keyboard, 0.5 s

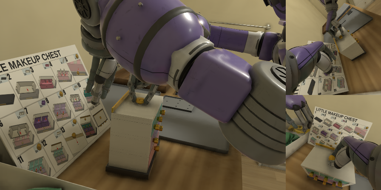R 14 247 711, -10 93 -36, -97 0 26, 9, tips 16 29 124, 16 61 125, 7 45 62, -10 43 56. L -76 197 565, -20 98 2, -12 0 -99, 24, tips 15 -27 124, 21 -66 126, 4 -66 126, -13 -66 121. Base. Camera 426, 3 32 95, 100 -9 0

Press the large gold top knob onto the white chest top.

R> r5 x9 thumb 0 -3 2 index -1 4 2
